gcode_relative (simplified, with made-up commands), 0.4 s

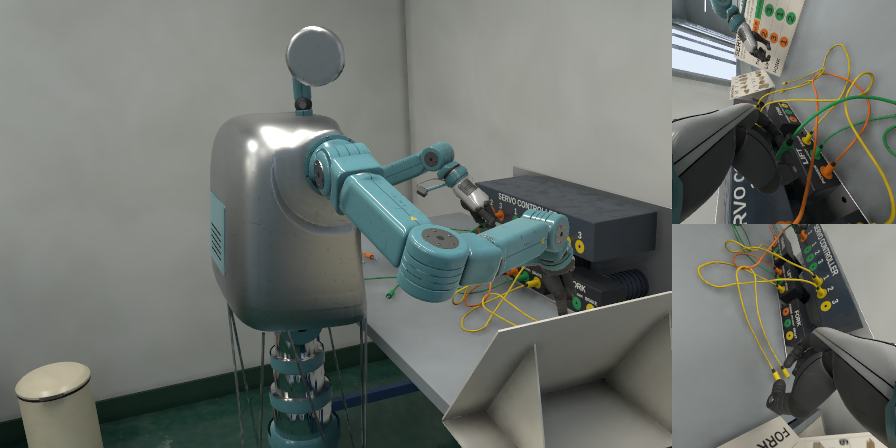R 448 -378 113, 18 -17 -97, 68 73 0, 13, tips 17 27 107, 17 66 108, 6 44 74. L 537 45 166, 49 2 -87, -2 100 1, 3, tips 18 -33 106, 18 -58 108, 7 -45 63. Base. Camera -342 -1386 653, 30 92 -26, 94 -33 -7

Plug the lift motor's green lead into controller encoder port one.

T1 G91 G1 X0.0 Y0.0 Z0.0 A0.0 B0.0 C0.0 S12.8
T2 G91 G1 X38.4 Y-0.3 Z-3.4 A0.2 B0.0 C-1.3 S0.5
T2 M100 (thumb) 0.0 -1.0 -1.0
T2 M100 (index) 0.0 1.0 -1.0
